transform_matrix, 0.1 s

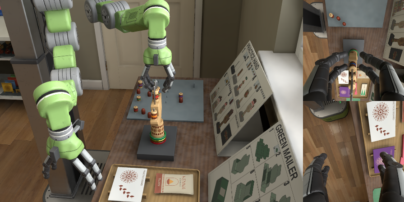R 200 -564 134, 0 1 -100, 98 -20 -1, 126, tips 18 -74 147, 18 74 147, -18 74 147, -18 -74 147. L 403 -207 226, -1 0 -100, 100 0 -1, 29, tips 18 22 147, 18 -22 146, -18 -23 146, -18 23 146. Base. Camera 533 -1164 771, -14 84 -53, 99 13 -5
right matrix: 0.202 0.979 -0.003 0.200 0.979 -0.202 0.010 -0.564 0.009 -0.005 -1.000 0.134; gripper: 0.126; thumb: 0.018 -0.074 0.147; index: 0.018 0.074 0.147; middle: -0.018 0.074 0.147; ring: -0.018 -0.074 0.147
left matrix: 0.004 1.000 -0.012 0.403 1.000 -0.004 0.000 -0.207 0.000 -0.012 -1.000 0.226; gripper: 0.029; thumb: 0.018 0.022 0.147; index: 0.018 -0.022 0.146; middle: -0.018 -0.023 0.146; ring: -0.018 0.023 0.146
base: 0.000 0.000 0.000

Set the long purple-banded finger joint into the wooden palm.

right matrix: 0.202 0.979 -0.003 0.201 0.979 -0.202 0.010 -0.564 0.009 -0.005 -1.000 0.134
left matrix: 0.004 1.000 -0.012 0.403 1.000 -0.004 0.000 -0.207 0.000 -0.012 -1.000 0.229; thumb: 0.018 0.023 0.147; index: 0.018 -0.022 0.147
